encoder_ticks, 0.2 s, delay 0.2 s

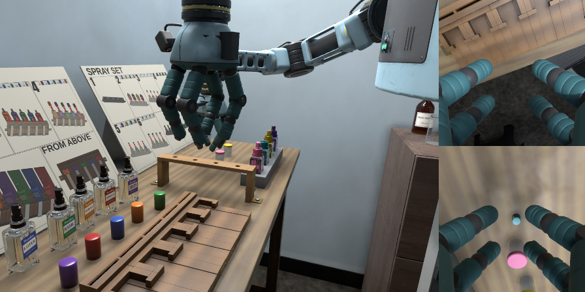R joints 56 48 -66 100 -112 92 -110, 473 -219 74, -1 0 -100, 92 -40 -1, 22, tips 19 -19 131, 19 19 131, -19 19 131, -19 -19 131. L joints 84 56 -80 117 -90 97 -64, 421 196 206, 0 0 -100, -57 -82 0, 32, tips 19 24 131, 19 -24 131, -19 -24 131, -19 24 131. Torso joints 696. Base. Camera 349 613 301, 11 -96 -27, -99 -13 4
2684,2592,1297,3181,771,3089,801,22,19,-19,131,19,19,131,-19,19,131,-19,-19,131,3009,2682,1143,3382,1021,3147,1322,32,19,24,131,19,-24,131,-19,-24,131,-19,24,131,696,0,0,2048

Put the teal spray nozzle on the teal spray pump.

2661,2588,1271,3156,745,3035,708,22,19,-19,131,19,19,131,-19,18,131,-19,-18,131,3009,2683,1144,3383,1022,3147,1322,32,19,24,131,19,-24,131,-19,-23,131,-19,24,131,696,0,0,2048
